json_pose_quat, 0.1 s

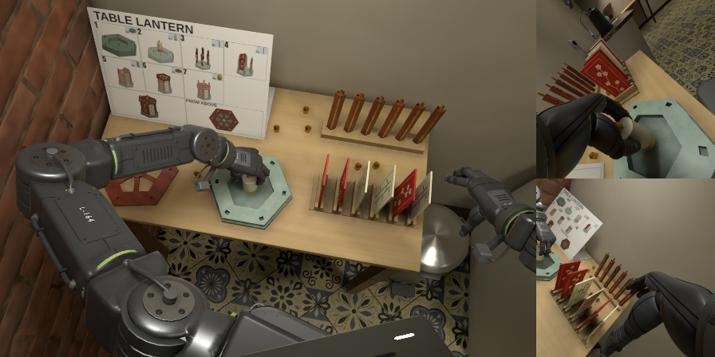R 464 -112 309, 3 18 -98, 84 53 12, 81, tips 13 -10 103, 18 89 104, 3 90 105, -11 90 102, -24 88 86. L 417 288 93, 0 -1 -100, -43 90 0, 27, tips 14 -18 105, 20 -58 106, 6 -58 105, -9 -36 47, -18 -35 43. Base. Camera 117 97 1063, 31 15 -94, 42 -91 0
{"right": {"position": [0.464, -0.112, 0.309], "rotation": [0.030, -0.476, -0.875, -0.087], "gripper": 0.081, "thumb": [0.013, -0.010, 0.103], "index": [0.018, 0.089, 0.104], "middle": [0.003, 0.090, 0.105], "ring": [-0.011, 0.090, 0.102], "little": [-0.024, 0.088, 0.086]}, "left": {"position": [0.417, 0.288, 0.093], "rotation": [0.003, 0.218, -0.976, 0.002], "gripper": 0.027, "thumb": [0.014, -0.018, 0.105], "index": [0.020, -0.058, 0.106], "middle": [0.006, -0.058, 0.105], "ring": [-0.009, -0.036, 0.047], "little": [-0.018, -0.035, 0.043]}, "base": [0.000, 0.000, 0.000]}

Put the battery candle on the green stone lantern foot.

{"right": {"middle": [0.003, 0.089, 0.105]}, "left": {"position": [0.417, 0.290, 0.086], "rotation": [0.003, 0.219, -0.976, 0.002], "gripper": 0.012, "thumb": [0.016, -0.037, 0.100], "index": [0.019, -0.048, 0.103], "middle": [0.005, -0.049, 0.102]}}
